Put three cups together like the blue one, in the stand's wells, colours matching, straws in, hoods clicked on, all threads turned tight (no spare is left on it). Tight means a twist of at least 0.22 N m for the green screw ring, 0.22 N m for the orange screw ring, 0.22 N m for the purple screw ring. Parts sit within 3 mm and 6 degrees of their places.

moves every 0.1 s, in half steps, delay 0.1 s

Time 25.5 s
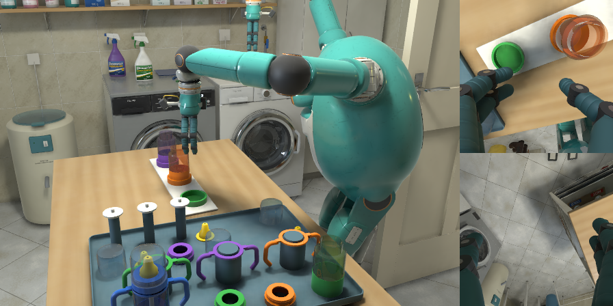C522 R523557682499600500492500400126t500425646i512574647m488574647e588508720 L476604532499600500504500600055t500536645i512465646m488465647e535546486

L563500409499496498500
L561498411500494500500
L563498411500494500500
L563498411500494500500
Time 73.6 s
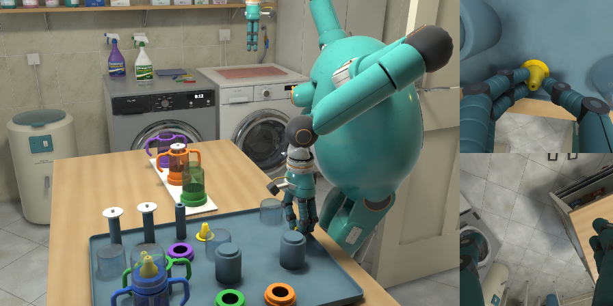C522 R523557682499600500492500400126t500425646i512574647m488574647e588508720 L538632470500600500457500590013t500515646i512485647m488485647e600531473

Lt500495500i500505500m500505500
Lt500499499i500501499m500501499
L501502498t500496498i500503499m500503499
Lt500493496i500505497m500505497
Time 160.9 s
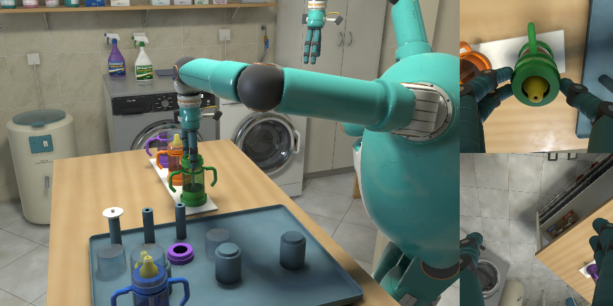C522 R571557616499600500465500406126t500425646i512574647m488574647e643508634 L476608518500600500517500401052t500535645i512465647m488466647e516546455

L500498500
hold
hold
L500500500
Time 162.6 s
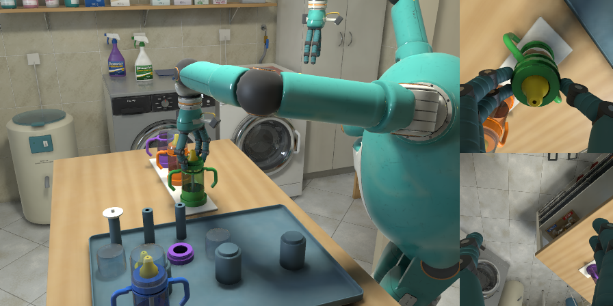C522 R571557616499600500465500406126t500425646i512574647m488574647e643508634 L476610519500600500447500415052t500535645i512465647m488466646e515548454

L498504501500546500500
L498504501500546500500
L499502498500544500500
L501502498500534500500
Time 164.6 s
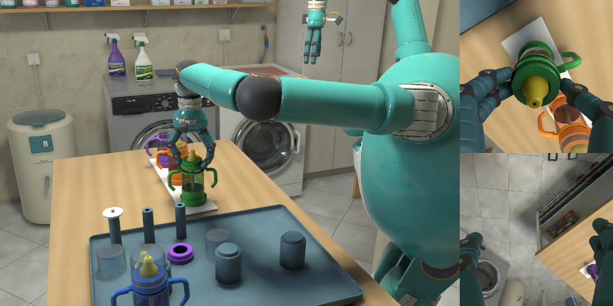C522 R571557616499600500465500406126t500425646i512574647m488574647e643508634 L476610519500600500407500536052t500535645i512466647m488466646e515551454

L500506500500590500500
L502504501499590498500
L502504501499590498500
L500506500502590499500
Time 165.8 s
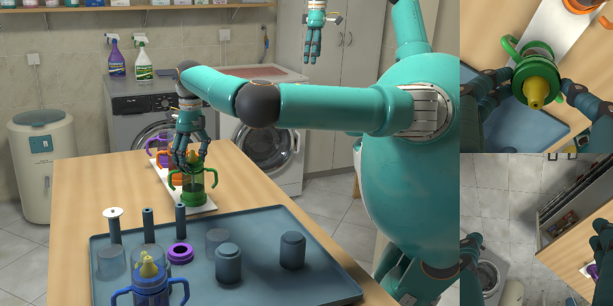C522 R571557616499600500465500406126t500425646i512574647m488574647e643508634 L476610519500600500568501573052t500535645i512465647m488466646e514554454

L500506500501592498500
L500506500499590498500
L500506500499590498500
L500506500501590498500
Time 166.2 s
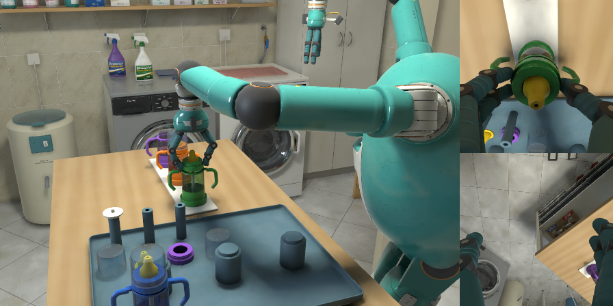C522 R571557616499600500465500406126t500425646i512574647m488574647e643508634 L476611519500600500599501514052t500535645i512466647m488466646e514555454

L500506500501592498500
L499506498499592498500
L499506498499586498500
L500506500499574498500
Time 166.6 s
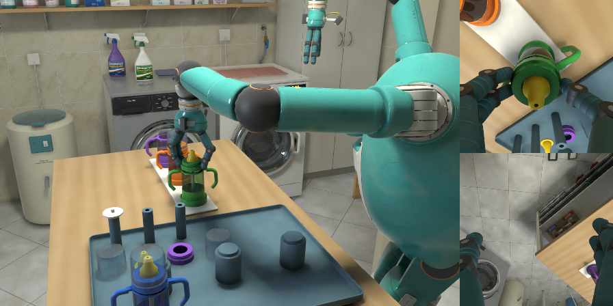C522 R571557616499600500465500406126t500425646i512574647m488574647e643508634 L476611518499600500586501449052t500535645i512466647m488466646e514556454

L500506500499554498500
L500506500499528498500
Lt500478495i500519495
hold
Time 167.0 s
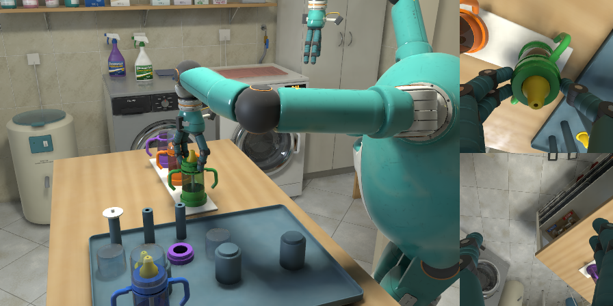C522 R571557616499600500465500406126t500425646i512574647m488574647e643508634 L476611518500600501565501424052t500535645i512466646m488466646e514557453

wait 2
L502500499t500486497i500511498m500510498
L502496499t500498500i500502500m500502500
L500496500t500501500i500499500m500499500
L500496500500496500500t500502500i500498500m500498500
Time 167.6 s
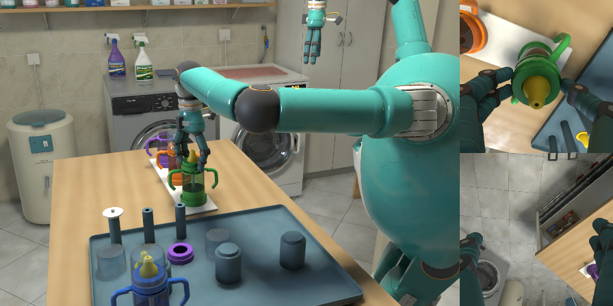C522 R571557616499600500465500406126t500425646i512574647m488574647e643508634 L476611518500600500565500424054t500536645i512465646m488466646e514556454

L500498500500474500500t500503500i500497500m500497500
L500500500500448500500t500505500i500494500m500494500
L500500500498424501500m500494500
L501502502498408501500
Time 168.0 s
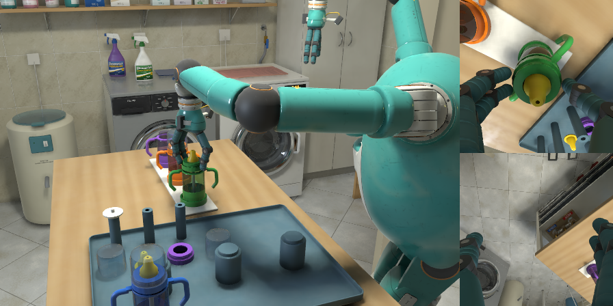C522 R571557616499600500465500406126t500425646i512574647m488574647e643508634 L476610518500600500578500438061t500540646i512462646m488463646e514556454

L501502502501402502500t500501500
L500502500501400502500
L500500500500398500500
L500500500500398500500
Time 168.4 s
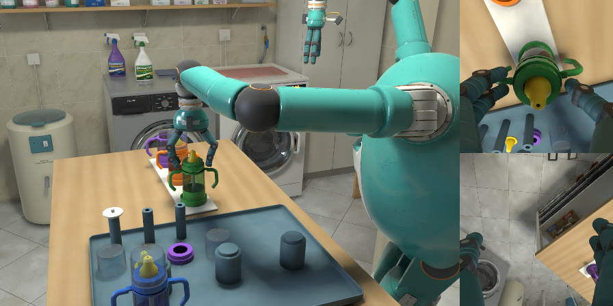C522 R571557616499600500465500406126t500425646i512574647m488574647e643508634 L476610519500600500600500505067t500543646i512459646m488459646e514556454

L501500502500400500500
L501500502501400502500e501490502
L500500500499398502500
L498500501500398500500
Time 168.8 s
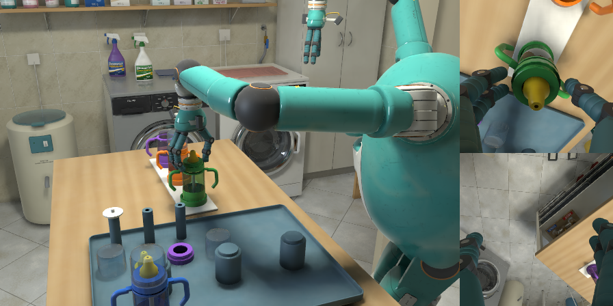C522 R571557616499600500465500406126t500425646i512574647m488574647e643508634 L476610519500600500562500579067t500543646i512458646m488459646e514554454

L498502501500398500500
L498502501500398500500
L500500500499400502500
L499500498499400502500
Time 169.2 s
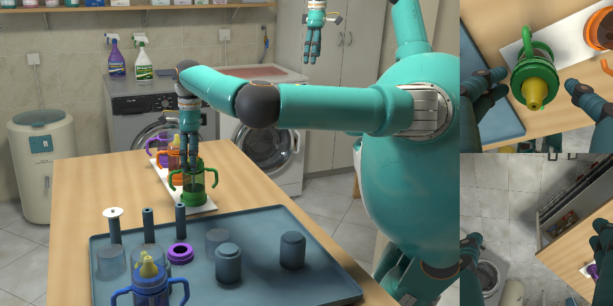C522 R571557616499600500465500406126t500425646i512574647m488574647e643508634 L476610519500600500499500600067t500543646i512458646m488459646e514555454

L499500498500400500500
L500500500500400500500
L498500501500398500500
L500500500501400502500
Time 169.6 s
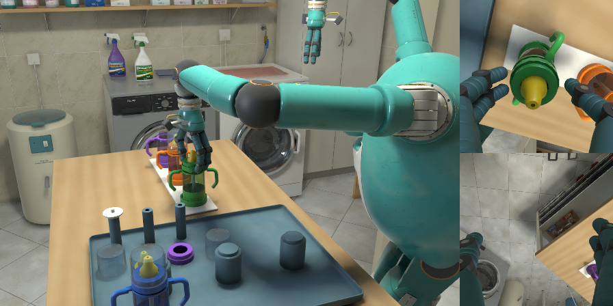C522 R571557616499600500465500406126t500425646i512574647m488574647e643508634 L476610519500600500431500572067t500543646i512458646m488459646e514554454

L499502498499400502500e500490500
L499500498498398501500
L500500500500398500500
L500498500501398502500
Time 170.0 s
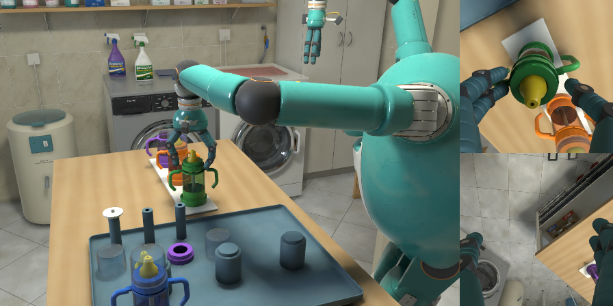C522 R571557616499600500465500406126t500425646i512574647m488574647e643508634 L476610518500600500400500505067t500543646i512458646m488459646e514553454

L499500498501400502500
L499500498500400500500
L502502499500400500500
L502500501500398500500
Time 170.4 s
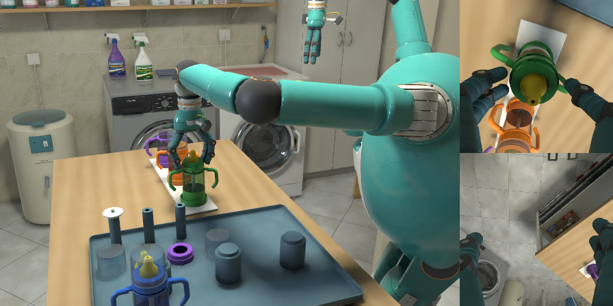C522 R571557616499600500465500406126t500425646i512574647m488574647e643508634 L475610518500600500424500435067t500543646i512458646m488459646e515552454

L500500500500400500500
L500500500500402500500
L502500499500416500500e502490499
L502500499499436502500
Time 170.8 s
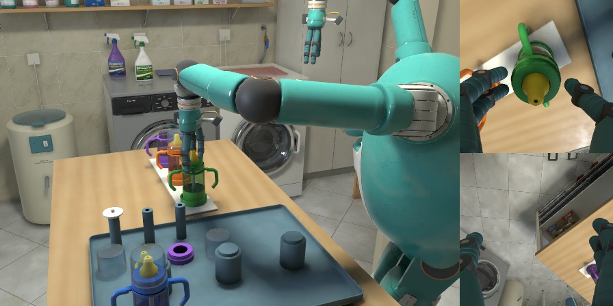C522 R571557616499600500465500406126t500425646i512574647m488574647e643508634 L476610518500600500489500401067t500543646i512458646m488459646e515552454

L500500500499462502500
hold
hold
hold
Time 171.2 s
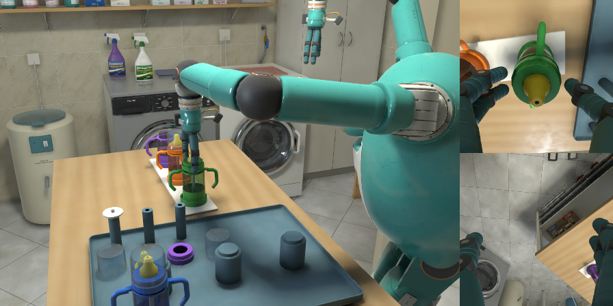C522 R571557616499600500465500406126t500425646i512574647m488574647e643508634 L476610518500600500520500402067t500543646i512458646m488459646e515550454

Lt500492500i500509500m500508500
Lt500488500i500512500m500512500
Lt500488500i500512500m500512500
Lt500497499i500501500m500501500
L500502500t500486496i500509498m500507498
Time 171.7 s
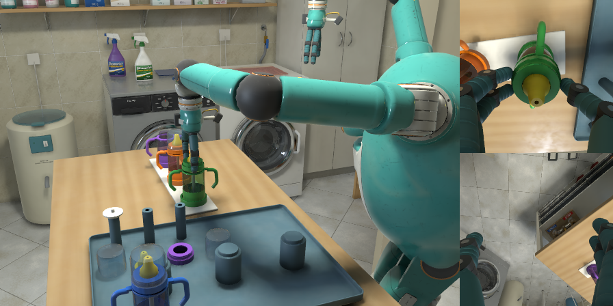C522 R571557616499600500465500406126t500425646i512574647m488574647e643508634 L476610518500600500520500402054t500537646i512465647m488466647e515550454

L500508500t500475492i500518496m500516496
L500512500t500471491i500522495m500521495
L500514500t500473492i500522495
L500516500t500471491i500525494m500524495
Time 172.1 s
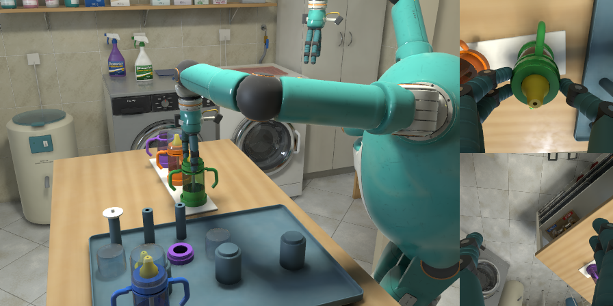C522 R571557616499600500465500406126t500425646i512574647m488574647e643508634 L476611518499600500520500402052t500534645i512465646m488466646e515551454

L500518500499500498500
L500518500m500523495
L500520500
L500520500499514498500
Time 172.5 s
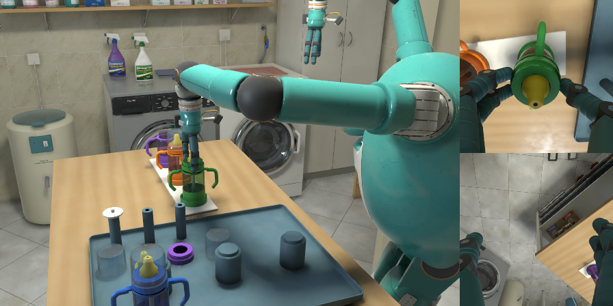C522 R571557616499600500465500406126t500425646i512574647m488574647e643507634 L476611518500600500520501402051t500535645i512466646m488467646e515551454

L500518500499538498500
L498518501498562499500
L498518501498578499500
L500518500499586498500
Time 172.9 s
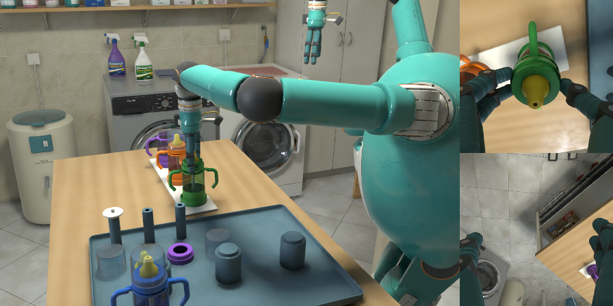C522 R571558616499600500465500406126t500425646i512574647m488574647e643508634 L476611518500600500495500400051t500535645i512466646m488467646e515551454

L500520500499590498500
L498518501499592498500
L498518501498590499500
L500520500498590499500
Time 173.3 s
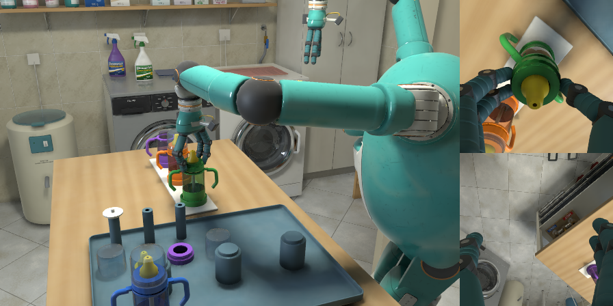C522 R571557616499600500465500406126t500425646i512574647m488574647e643508634 L476611519500600501435501424051t500535645i512466646m488467646e515553454

L499520498499590498500
L498518499499590498500
L498520499498590499500
L498520499498588501500
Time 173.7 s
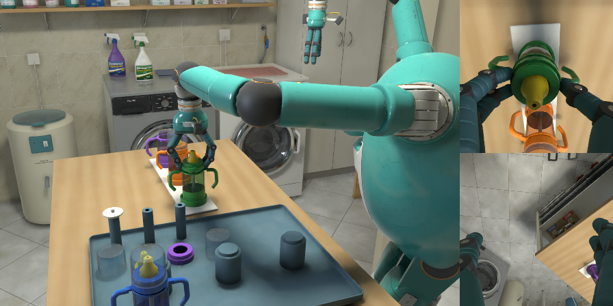C522 R571557616499600500465500406126t500425646i512574647m488574647e643508634 L476611519500600501402500481051t500534645i512466646m488467646e515554454

L498520499500588500500
L498520499499590498500
L498520499498590499500
L498520499498590501500
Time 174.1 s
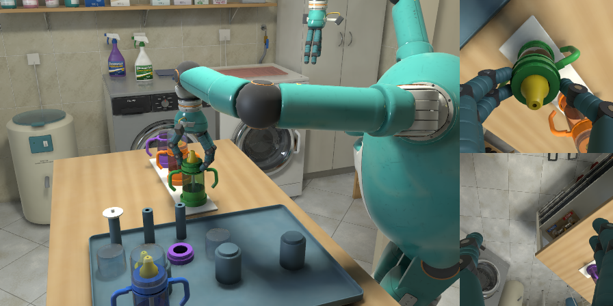C522 R571557616499600500465500406126t500425646i512574647m488574647e643508634 L476611519500600501411500545051t500534645i512466646m488466646e514555454

L498520499500590500500
L498520499499590498500
L498520499499590498500
L498520499499590498500
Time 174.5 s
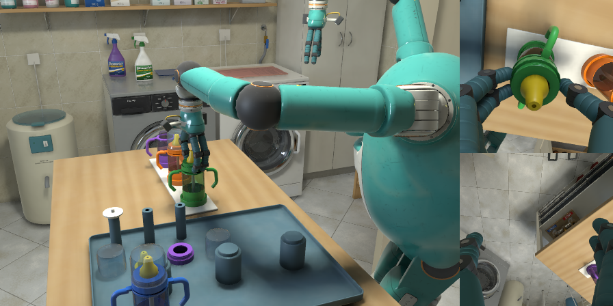C522 R571557616499600500465500406126t500425646i512574647m488574647e643508634 L476611519500600500466500594051t500534645i512465646m488466646e514555454

L498520499500588500500
L498520499500588500500
L498520501499580498500
L498520501499570498500
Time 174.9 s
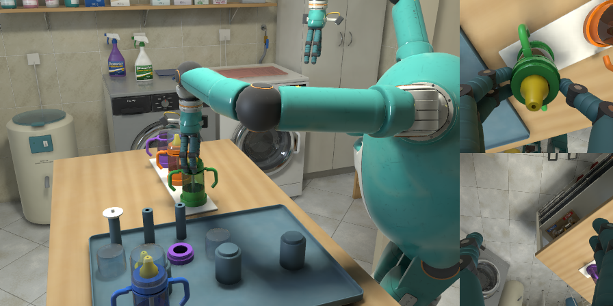C522 R571557616499600500465500406126t500425646i512574647m488574647e643508634 L476611519499600500522500597051t500534645i512465646m488466646e514556454

L498520501499562498500
L498522499499556498500
L498522501499556498500
L498520501499554498500
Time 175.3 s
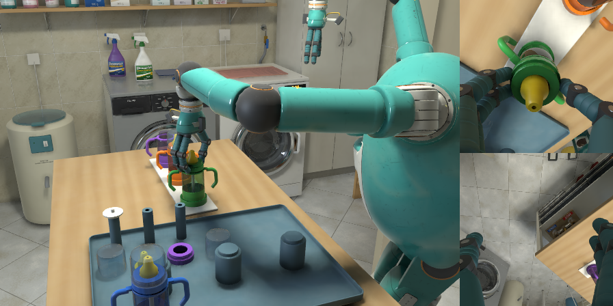C522 R571557616499600500465500406126t500425646i512574647m488574647e643508634 L476611519500600500564500577051t500534645i512466646m488466646e514556454

L498520501499554498500
L498522501499554498500
L498520501499554498500
L498520501499556498500
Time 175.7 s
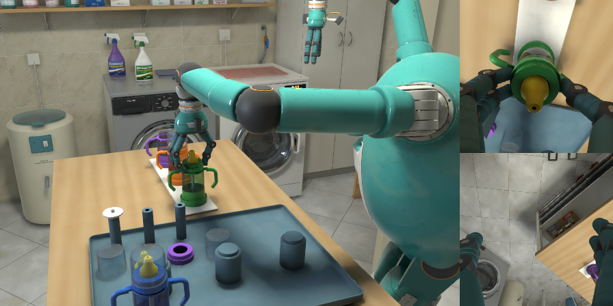C522 R571557616499600500465500406126t500425646i512574647m488574647e643508634 L476612518500600500591500541051t500534645i512466646m488466646e514557454

L499520502499564498500
L501520502499574498500
L498502501500492500500
hold
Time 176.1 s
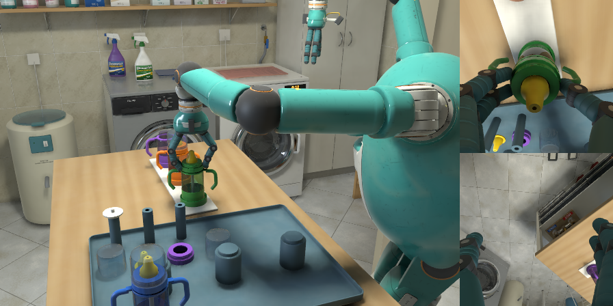C522 R571557616499600500465500406126t500425646i512574647m488574647e643508634 L476612518499600500600501501051t500534645i512465646m488466646e514557454

hold
hold
hold
L498502501t500476493i500519496m500519496
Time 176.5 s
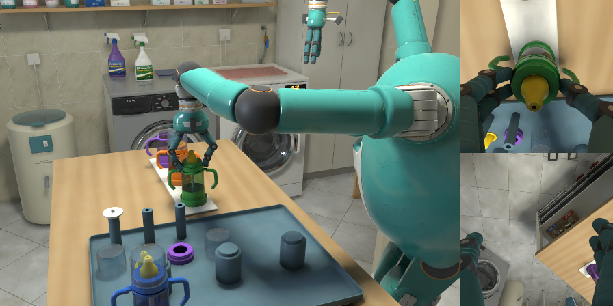C522 R571557616499600500465500406126t500425646i512574647m488574647e643508634 L476611518500600500598500518051t500534645i512465646m488466646e514557454

L501498502t500491498i500508499m500507499
Lt500501500i500499500m500499500
L500496500t500502500i500498500m500498500
L500494500t500502500i500497500m500497500
L499488498t500503500i500496500m500496500
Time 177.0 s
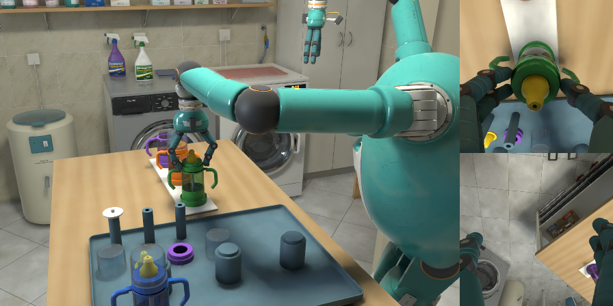C522 R571557616499600500465500406126t500425646i512574647m488574647e643508634 L476610519499600500598501519056t500537645i512463646m488464646e514556454

L503478489t500506500i500495500m500495500
L507472473500498500500t500505500i500497500
L515484446500496500500i500498500
L523504422499496498500t500501501
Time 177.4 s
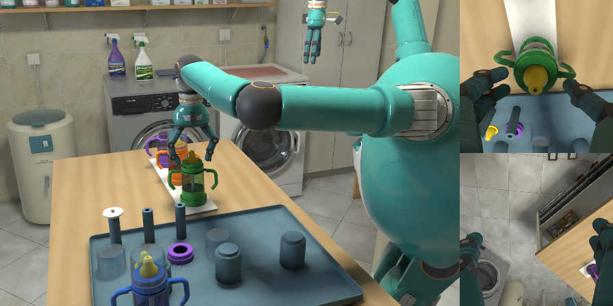C522 R571557616499600500465500406126t500425646i512574647m488574647e643508634 L477605514499600500598501520066t500542645i512459646m488460646e516554447

L526518404499496498500
L529522399499496498500
L529524399499496498500
L530524401500496500500
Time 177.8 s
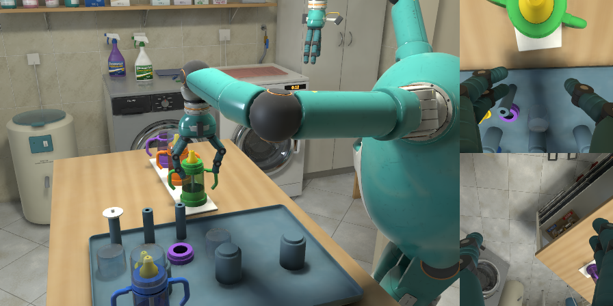C522 R571557616499600500465500406126t500425646i512574647m488574647e643508634 L483609493500600500597500523067t500543646i512459646m488459646e524554427

L530526401500496500500
L530528401499496498500
L527530406499496498500
L524530413
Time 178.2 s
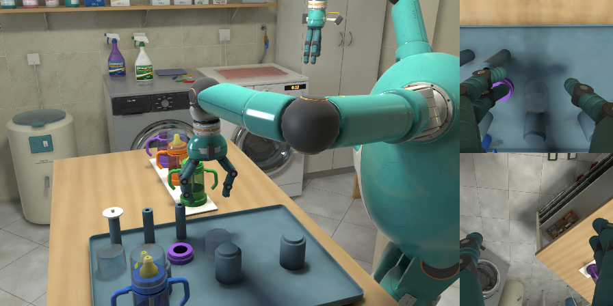C522 R571557616499600500465500406126t500425646i512574647m488574647e643508634 L488614474499600500597501525067t500543646i512459646m488459646e534552414

L521526430499498498500
L514518453
L506510478500498500500
hold
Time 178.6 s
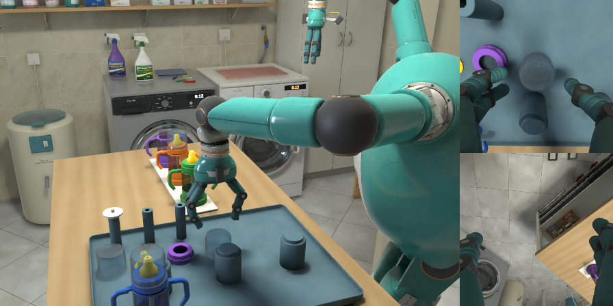C522 R571557616499600500465500406126t500425646i512574647m488574647e643508634 L493619459500600500596500527067t500543646i512459646m488459646e544549406

hold
L500500500
hold
L500508500
L502524499
